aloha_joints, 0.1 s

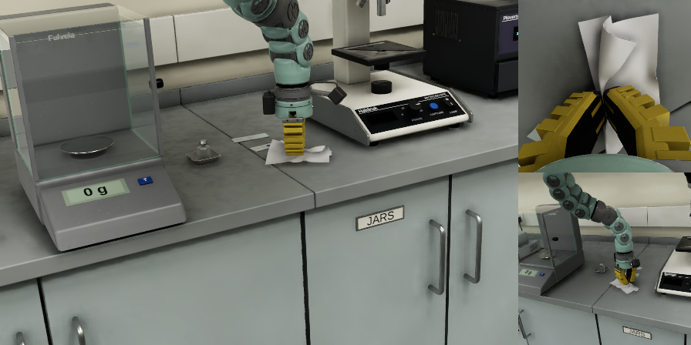R joints 65 -6 -15 20 -33 -21 -117, 391 -68 18, -1 1 -100, -85 52 1, 0. Torso joints 939. Camera -857 555 496, 86 -37 -35, -42 -91 -6
[1.137, -0.108, -0.265, 0.343, -0.576, -0.363, -2.046, 0.00, 0.939]

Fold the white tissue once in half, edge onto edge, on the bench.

[1.123, -0.110, -0.272, 0.351, -0.582, -0.370, -2.051, 0.00, 0.939]
